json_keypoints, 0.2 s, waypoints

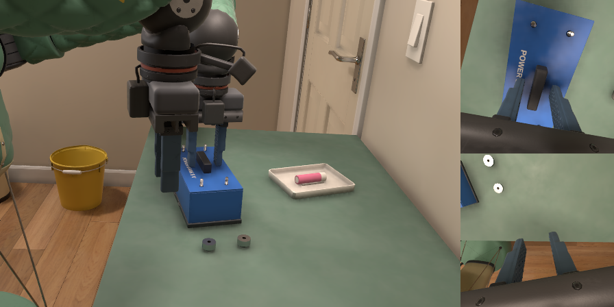R 689 -450 164, 0 0 -100, 39 -92 0, 33. L 700 -200 82, 0 0 -100, 92 39 0, 36. Camera 811 -984 416, -8 92 -38, 99 11 7
{"right": {"points": [689.2, -449.8, 283.8, 678.6, -425.5, 163.7, 699.5, -474.7, 163.8]}, "left": {"points": [700.5, -199.8, 202.3, 725.8, -189.1, 82.2, 674.4, -211.1, 82.4]}}

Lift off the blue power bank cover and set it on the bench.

{"right": {"points": [689.4, -449.8, 283.6, 678.8, -425.5, 163.6, 699.7, -474.7, 163.7]}, "left": {"points": [701.1, -199.6, 201.7, 709.8, -196.0, 81.6, 691.3, -203.7, 81.7]}}
